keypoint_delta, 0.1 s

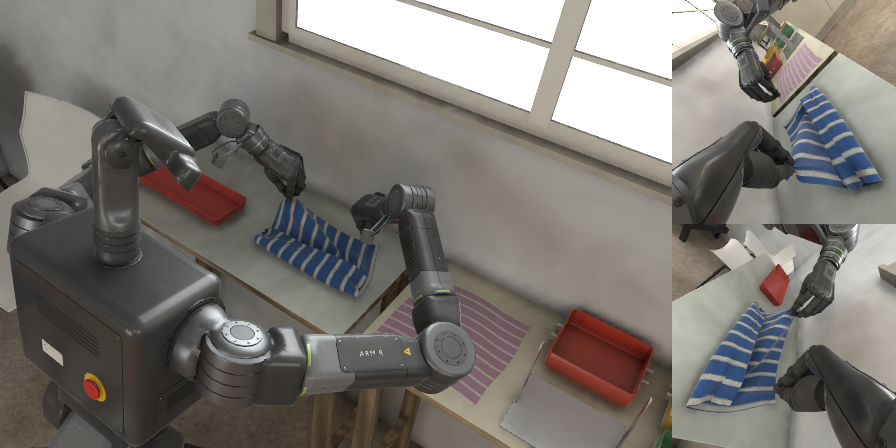R 131 869 1009, 13 96 24, -71 -8 70, 0, tips 12 48 122, 21 47 124, 4 47 124, -13 51 122, -27 52 109. L -51 858 1129, 20 96 20, -89 9 45, 0, tips 14 -42 125, 22 -51 126, 4 -51 126, -12 -47 122, -28 -49 109. Base. Camera 1757, 4 64 77, 100 -7 0

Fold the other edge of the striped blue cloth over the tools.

R498500497502499502502499502t503502499i500500499m500501501r500500500l500500500 L499498497500499502500499502t505469485i497518492m501509495r500499500l500500500 B500500500
